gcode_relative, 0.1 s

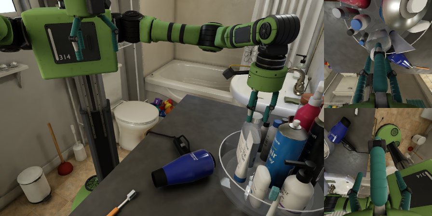R 342 67 366, 0 0 -100, 0 -100 0, 102. L 505 479 197, 0 1 -100, 96 -27 0, 37. Camera 896 98 515, -83 23 -52, 27 96 -1

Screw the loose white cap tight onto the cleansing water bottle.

T2 G91 G1 X0.0 Y0.0 Z0.0 A0.1 B0.0 C-10.2 S0.0
